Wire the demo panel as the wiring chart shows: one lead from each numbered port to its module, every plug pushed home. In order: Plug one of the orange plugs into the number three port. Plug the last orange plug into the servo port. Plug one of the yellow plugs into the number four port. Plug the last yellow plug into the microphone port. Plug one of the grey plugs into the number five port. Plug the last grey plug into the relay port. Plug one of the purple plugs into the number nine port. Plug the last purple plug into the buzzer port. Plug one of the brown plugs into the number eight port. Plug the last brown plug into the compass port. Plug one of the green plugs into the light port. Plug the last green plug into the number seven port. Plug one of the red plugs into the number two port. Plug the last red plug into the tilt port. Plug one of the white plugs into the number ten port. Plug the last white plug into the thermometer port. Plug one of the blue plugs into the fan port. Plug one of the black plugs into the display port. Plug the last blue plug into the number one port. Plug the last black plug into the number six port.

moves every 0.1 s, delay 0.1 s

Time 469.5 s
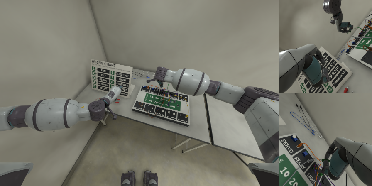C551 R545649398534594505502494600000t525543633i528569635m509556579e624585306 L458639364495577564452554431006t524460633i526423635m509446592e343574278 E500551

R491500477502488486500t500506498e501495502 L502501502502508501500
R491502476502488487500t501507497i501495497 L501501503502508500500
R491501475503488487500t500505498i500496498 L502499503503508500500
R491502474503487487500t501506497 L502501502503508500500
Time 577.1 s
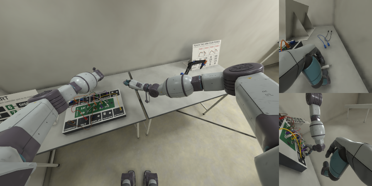C551 R471646391441558556429429498006t524539633i526577635m509554593e608568325 L365685424475589538583500555014t524466633i526417635m509445593e389596314 E500551

hold
Lt500501501
hold
Lt500501502
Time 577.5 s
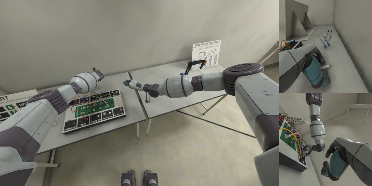C551 R471647391441558556429429498006t524539633i526577635m509554593e607569325 L365685424475589538583499555014t524466632i526417635m509445593e388596314 E500551

Li500499501
Lt500499501i500501500
L499504501t500496501i501505501
hold
Li500505500
Lt499498500i500505500
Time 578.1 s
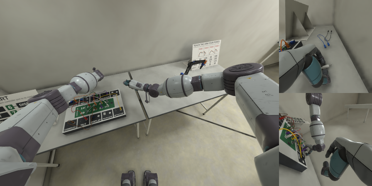C551 R471647391441558556429429498006t524539633i526577635m509554593e607569325 L365685425475589538583499555010t525463633i527421635m509445593e388596314 E500551

Li500505500
Lt499498500i501505500
Lt499497500i501505500
Lt499497501i501505501
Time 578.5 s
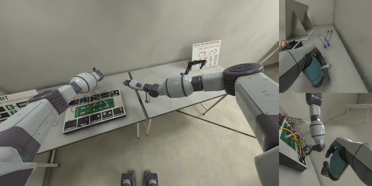C551 R471647391441558556429429498006t524539633i526577635m509554593e607569325 L365685425475589538583499555005t525461633i527427635m509445593e389596314 E500551

L499503500t499496501i500505500
Lt499501501i499500500
Lt499497499i500503498m500500499
Lt500494497i502506496m500501496
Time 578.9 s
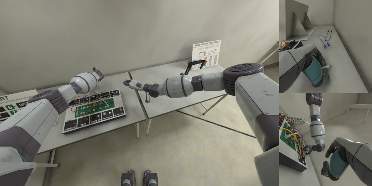C551 R471646391441558556429429498006t524539633i526577635m509554593e607569325 L365685425475589538583499555001t525459633i527431636m509445593e389596314 E500551

Lt500491496i502509495
Lm500500496
Lt500490497i501509496m500500496
Lm500500496
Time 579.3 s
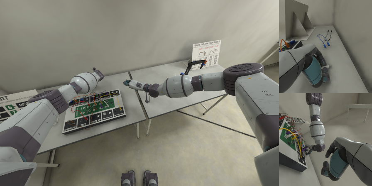C551 R471646391441558556429429498006t524539633i526577635m509554593e608568325 L365685425475589538583499555000t525458632i528432635m509446589e389596314 E500551

Lm500500496
Li502509495m500500496
L499502499
L499499499m500500496
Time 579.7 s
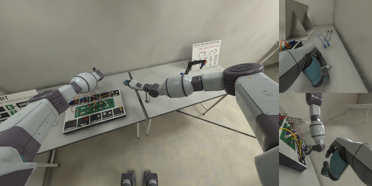C551 R471646391441558556429429498006t524539633i526577635m509554593e608568325 L365685425475589538583499555000t525458632i528433635m509446583e389596314 E500551

L499494500e496494501
L499486500e492491501
L500480500t502491496m500498498e490490500
L500479499t501495498i500506497e489492498
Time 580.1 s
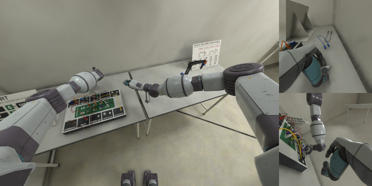C551 R471646391441558556429429497006t524539633i526577635m509554593e608568325 L365682424475589538583500555000t524458633i528433635m509446580e387594314 E500551

L500479500t501496499i500504498e489492499
L500484501
L500492500
L500498500
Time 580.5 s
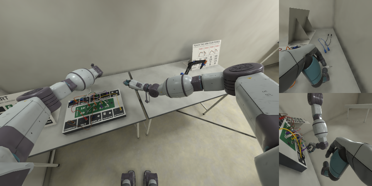C551 R471646391441558556429430497006t524539633i526577635m509554593e608568325 L365674424475589538583500555000t524458633i528433635m509444578e383591313 E500551

L500499500
hold
hold
L504485494497505498500
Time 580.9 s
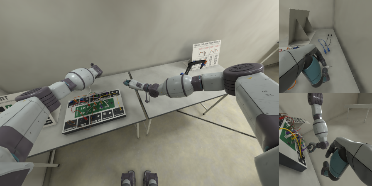C551 R471646391441558556429429498006t524539633i526577635m509554593e608568325 L365673424475589538583500555000t524458633i528432635m509444578e382591313 E500551

L509470488494511497500
L512461485493515496500t502495498
L515467483492517495500t502494497i501505497e466480481
L517473483492518496500t502493497i501506497e470481483
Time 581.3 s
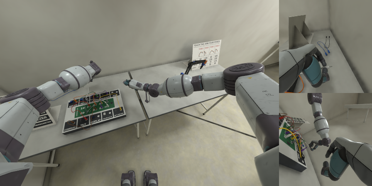C551 R471646391441558556429429497006t524539633i526577635m509554593e608568325 L369664420482592535590500544000t524458633i528432635m509444578e372586307 E500551

L519479484491518496500t501492496i501507496
L521486483491517497500t502491496i502508496
L521488483491517497500t502490495i502509495
L522491483491517498500
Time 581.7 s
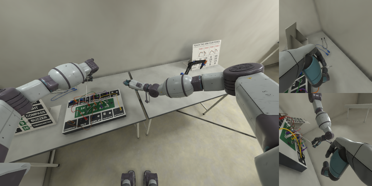C551 R471646391441558556429429498006t524539633i526577635m509554593e608568325 L377654413494596527598500521000t525458633i528433635m509444578e362580301 E500551

L522492484491517498500t502489495i501510495
L521495484491517499500
L520495485491517500500e492490495
L520496486491517500500t502490496i502509496
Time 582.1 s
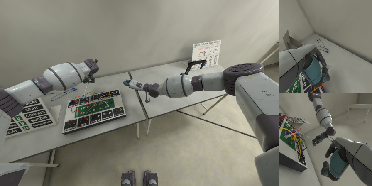C551 R471646391441558556429429497006t524539633i526577635m509554593e608568325 L386651406501599516600500497000t525458633i527433635m509444578e357577297 E500551

L520496486491517501500t502491496i502508496
L520498486491517502500t501492497i501507497
L520497487491517502500t501494498i500504498
L520497487492517502500
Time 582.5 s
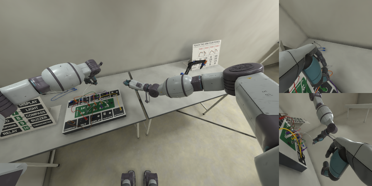C551 R471647391441558556429429498006t524539633i526577635m509554593e608568325 L394650399501600503596500473000t525458633i528433636m509444578e355574296 E500551

R500500500 L520498486492517503500
L519499486492517504500i501505497e499494502
L519499487492517505500e500493504
L519499488493517505500
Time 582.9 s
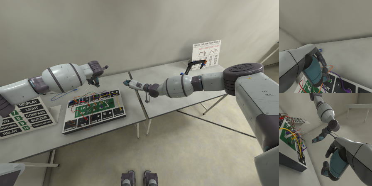C551 R471646391441558556429429498006t524539633i526577635m509554593e608568325 L402649393495600493587500450000t525458633i527432636m509444578e355572296 E500551

L520499487493517505500
L519499487494516506500
L520499486494516506500
L520499486494516507500
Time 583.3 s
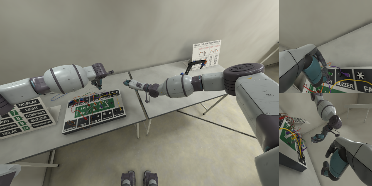C551 R471646391441558556429429498006t524539633i526577635m509554593e608568325 L409648387484598486572502431000t525458633i527432636m509444578e355571298 E500551

L520499486494517507500
L520500486495517507500e503495505
L519500485496517508500e503495505
L519499485497516508500e504496506
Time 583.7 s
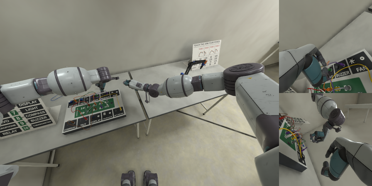C551 R471646391441558556429429498006t524539633i526577635m509554593e608568325 L417648381470594484553502415000t525458633i527432636m509444578e356570299 E500551

R501501497 L519500484497516508500
R508500483 L519500483497516509500
R514499467 L520499482497516509500
R517500461e526503482 L520499481498516509500
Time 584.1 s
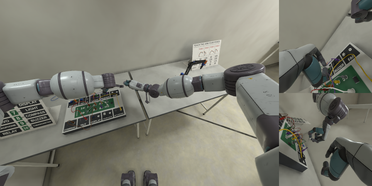C551 R472646388441558556429430498006t524539633i526577635m509554593e610569323 L424647374456589489532504405000t525458633i527432636m509444578e358569301 E500551

R514500467e520501486 L520499480499517509500
R508499481e512499492 L518500479500517510500
R503501492500500500500e505500497 L517502478500516510500
R500501499 L515501476500516510500
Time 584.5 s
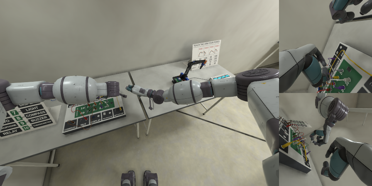C551 R477646376441558556429429498006t524539633i526577635m509554593e618570318 L431647367443582501507506400000t525458633i527432636m509444578e359569304 E500551

R500500500 L513500474501516510500e502498503
L509501469502516510500e499498499
L504503467502516510500e496499495
L499508465503516510500e493502491
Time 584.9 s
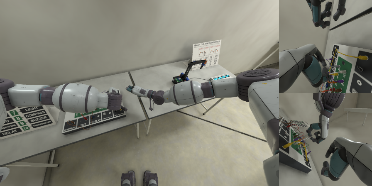C551 R478646375441558556429429498006t524539633i526577635m509554593e619569317 L436646357434573517483507402000t525458633i527432636m509444578e360568304 E500551

L496515466503515509500t501494497i501506497e493506491
L496527473503514508500i501505497e497512493
L498537484503513508500t501493497i501506497e500522491
L500537493502508505500t501494497i501505497e501527488
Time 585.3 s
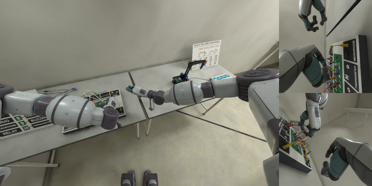C551 R478646375441558556429429498006t524539633i526577635m509554593e619570317 L435652344430563535461508408000t525458633i527432636m509444578e358571301 E500551

L500530497501503502500
L499517500t501493497i501506497
L499508500t501494497i501505497
L500502500t501495498
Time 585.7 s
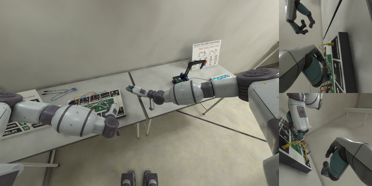C551 R478646375441558556429429498006t524539633i526577635m509554593e619569317 L435664343430558541455508411000t525458633i527432636m509444578e359579298 E500551

hold
hold
hold
hold
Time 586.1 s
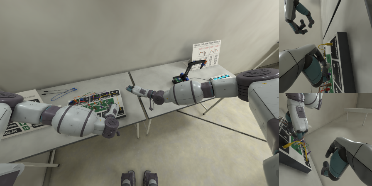C551 R478646375441558556429429498006t524539633i526577635m509554593e619569317 L435664343430559541455508411000t525458633i527432636m509444578e359580298 E500551

hold
hold
hold
hold
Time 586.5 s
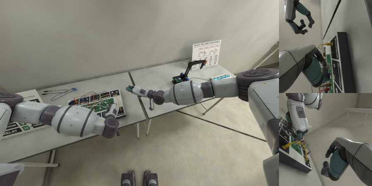C551 R478646375441558556429429498006t524539633i526577635m509554593e619569317 L435664343430559541455508411000t525458633i527432636m509444578e359580298 E500551

L501502501497501501500
L502503501495501503500
L502504501496501502500
L501504500
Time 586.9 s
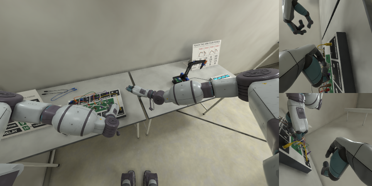C551 R478646375441558556429429498006t524539633i526577635m509554593e619569317 L436665343430559540454504411000t525458633i527432636m509444578e359579299 E500551

L501504499
L501504499
L502504499
L503503499
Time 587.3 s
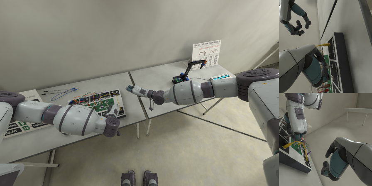C551 R478646375441558556429429498006t524539633i526577635m509554593e619569317 L436667343429559539453503412000t525458633i527432636m509444578e360580299 E500551

L503502498
L502502499t501494497i501506497
L501501499t501492496i501507496
Li501508496
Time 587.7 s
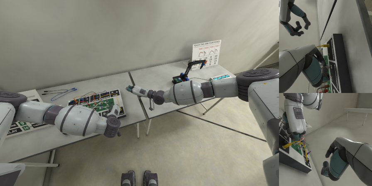C551 R478646375441558556429429498006t524539633i526577635m509554593e619570317 L437667342430559539453503412000t525458633i527432636m509444578e361581299 E500551

Lt502490496i502509495
Lt502489495i502510494
hold
Li502511494
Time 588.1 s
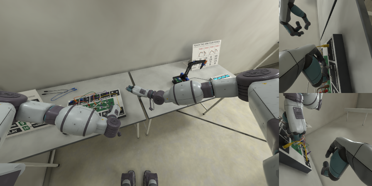C551 R478646375441558556429429498006t524539633i526577635m509554593e619570317 L437667342430559539453503412000t525457633i527432636m509444578e361581299 E500551

L500501500t502487494i503513493m500501501
L500504499t503482490i504517489
L500506499500499500500t503482490i503518488
L499508499t503481490i501520487
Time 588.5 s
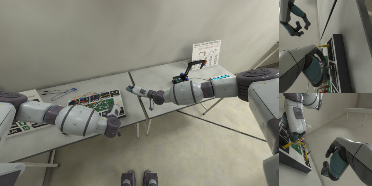C551 R478646375441558556429429498006t524539633i526577635m509554593e619569317 L437668342430559539453503412000t525457633i530432637m509444579e361581299 E500551

L499508500e503502502
L499507500e502501502
L498508500e502503501
L498510500e501504500
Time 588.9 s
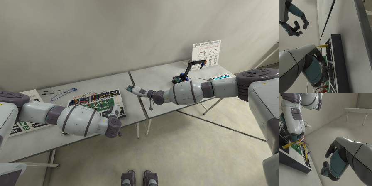C551 R478646375441557557429429498006t524539633i526577635m509554593e619569318 L437670343429559539454504411000t523457633i527432637m509445579e362582300 E500551

L498510500
L498509500
L499508500
L499507500
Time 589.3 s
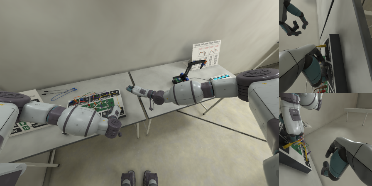C551 R478646375441557556429429498006t524539633i526577635m509554593e619570318 L437671342429559539454504411000t522456633i527432637m509445579e362583300 E500551

hold
L499503500
L500500500
L500499500
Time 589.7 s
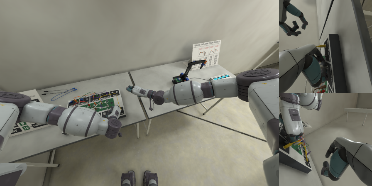C551 R478646375441558556429429498006t524539633i526577635m509554593e619570317 L437671342429559539454503411000t521456633i527432637m509445579e362583300 E500551

hold
hold
Lt504485493i503516490m500499499
Lt503489495i502513492m500499498
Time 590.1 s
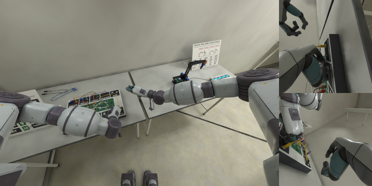C551 R478646375441557556429429498006t524539633i526577635m509554593e619569317 L437671342429559539454503411000t522457633i528432637m509445579e362583300 E500551

Lt503491496i502510494
hold
Lt502495498i501506497m500500501
Lt500499500i500501500m500500501
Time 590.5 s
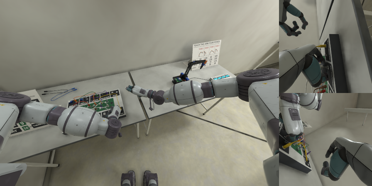C551 R478646375441557556429429498006t524539633i526577635m509554593e619569317 L437671342429559539454503411000t522457633i528432637m509444577e362583300 E500551

Lt499501500i499500500
L499501501t500501500i500499500
L499499501t500501500i500498500
L498495500501500500500t501501500
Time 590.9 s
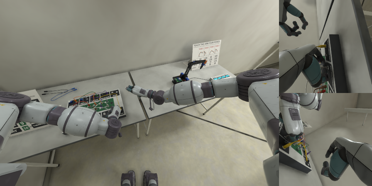C551 R478646375441557556429429498006t524539633i526577635m509554593e619569317 L437671342429559539454503411000t521458634i527431637m509444578e362583300 E500551

L497492500502500499500t500505500i499495500
L497492499502500499500t501507500i499492499m500501506
L497492499502500499500i499493498m500501507
L498492499502500499500t502501500i500497499m500500507e497495499
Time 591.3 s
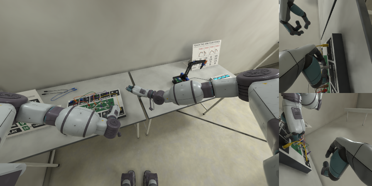C551 R478646375441557556429429498006t524539633i526577635m509554593e619569317 L436668342430559540454506411007t522463634i527426637m509444580e361582299 E500551

L498493500t501497500m500500507
L499496500t501496500m500500506
Lm499501506
Lt500498500
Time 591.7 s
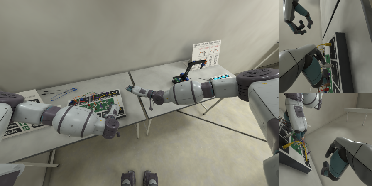C551 R478646375441557556429429498006t524539633i526577635m509554593e619569317 L436665342430559541454507411008t524462634i526423636m509445589e359580298 E500551

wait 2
Li500501500
Lt500497500i500505500
Lt500496500i500506500
Lt500496500i500506500
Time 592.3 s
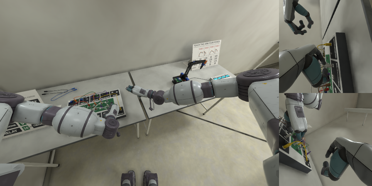C551 R478646375441558556429429498006t524539633i526577635m509554593e619569317 L436665342430559541454507411005t524460634i527424636m508446593e359580298 E500551

Lt500496500i501506500
Lt500496499i501506499
Lt500496499i500501499
Lt501496498i501505497m500500499
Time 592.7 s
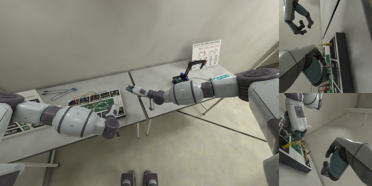C551 R478646375441557556429429498006t524539633i526577635m509554593e619569317 L436665342430559541454508411000t524456634i527431636m508446593e359580298 E500551

Lt502489494i503513493m501500496
Lt503483490i504519489
Lt503482490m500500496
Li502518489m500500496
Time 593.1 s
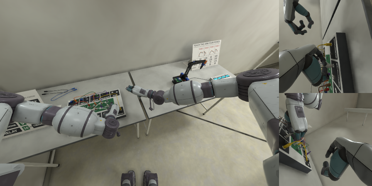C551 R478646375441557556429429498006t524539633i526577635m509554593e619569317 L436665342430559541454508411000t524455634i529432636m509446589e359580298 E500551

Lm500500496
L500501499i504518489m500500496
Lt504482489m500500496
L500503499500500500500
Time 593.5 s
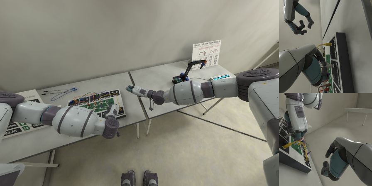C551 R478646375441558556429429498006t524539633i526577635m509554593e619569317 L436665342430559541454508411000t523454634i527433635m509445585e359580298 E500551

L500505499m500500496
L500507499
L499508499
L499509499t504482490m500499499
